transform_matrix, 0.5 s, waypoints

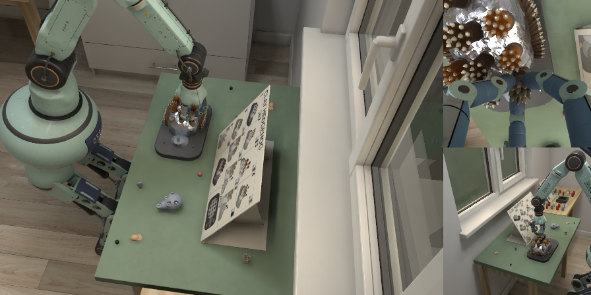R 372 43 116, -6 7 -100, 65 -75 -10, 12, tips 0 -10 146, 13 8 146, -15 9 146. Base. Camera 583 -963 1210, -7 62 -78, 99 13 2
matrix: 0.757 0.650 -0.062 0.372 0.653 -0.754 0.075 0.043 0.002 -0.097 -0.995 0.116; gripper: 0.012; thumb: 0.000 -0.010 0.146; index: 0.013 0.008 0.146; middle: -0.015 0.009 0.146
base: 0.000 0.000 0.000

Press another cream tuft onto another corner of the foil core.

matrix: 0.757 0.651 -0.062 0.372 0.654 -0.753 0.075 0.042 0.002 -0.097 -0.995 0.110; gripper: 0.000; thumb: -0.001 0.001 0.140; index: -0.013 0.000 0.130; middle: 0.013 -0.002 0.128
